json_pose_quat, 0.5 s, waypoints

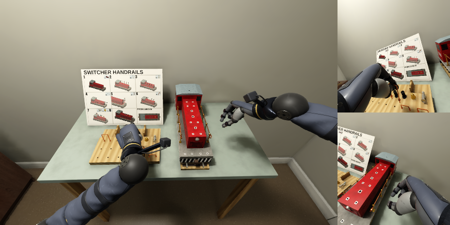R 535 -231 977, 4 42 -90, 100 0 5, 4, tips 15 32 125, 16 60 125, 6 43 74, -10 40 66, -21 39 59. L 514 113 932, 60 -3 -80, -71 -48 -52, 0, tips 10 -52 119, 19 -41 121, 6 -46 62, -11 -43 56, -22 -42 51. Base. Camera 135 -2 1375, 76 -2 -65, -2 -100 0
{"right": {"position": [0.535, -0.231, 0.977], "rotation": [0.136, -0.686, -0.694, -0.170], "gripper": 0.004, "thumb": [0.015, 0.032, 0.125], "index": [0.016, 0.060, 0.125], "middle": [0.006, 0.043, 0.074], "ring": [-0.010, 0.040, 0.066], "little": [-0.021, 0.039, 0.059]}, "left": {"position": [0.514, 0.113, 0.932], "rotation": [0.150, -0.814, 0.488, -0.278], "gripper": 0.000, "thumb": [0.010, -0.052, 0.119], "index": [0.019, -0.041, 0.121], "middle": [0.006, -0.046, 0.062], "ring": [-0.011, -0.043, 0.056], "little": [-0.022, -0.042, 0.051]}, "base": [0.000, 0.000, 0.000]}

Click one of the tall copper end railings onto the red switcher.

{"right": {"rotation": [0.141, -0.685, -0.693, -0.176], "gripper": 0.005, "thumb": [0.015, 0.032, 0.124], "index": [0.015, 0.060, 0.125], "middle": [0.006, 0.044, 0.074], "ring": [-0.010, 0.040, 0.067]}, "left": {"position": [0.545, 0.172, 0.913], "rotation": [0.141, -0.846, 0.414, -0.305], "thumb": [0.017, -0.058, 0.118], "index": [0.019, -0.035, 0.118], "middle": [0.006, -0.044, 0.064], "ring": [-0.010, -0.043, 0.056], "little": [-0.021, -0.041, 0.052]}}
